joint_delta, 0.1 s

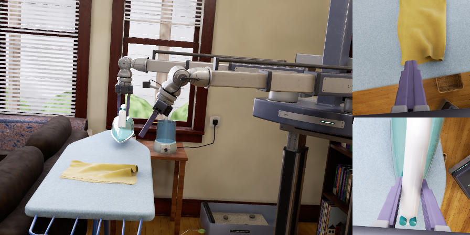R joints 56 171 162 0 -90 -101, 461 -780 1026, 0 0 -100, -71 70 0, 29. L joints -32 178 199 10 -63 160, 781 -332 1055, 30 -36 -88, -77 -64 0, 0. Torso joints 777. Camera 1816 669 1373, -76 -63 -17, -65 76 8

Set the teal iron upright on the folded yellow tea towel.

R500500500500500500471 L500499499500501500500 T508
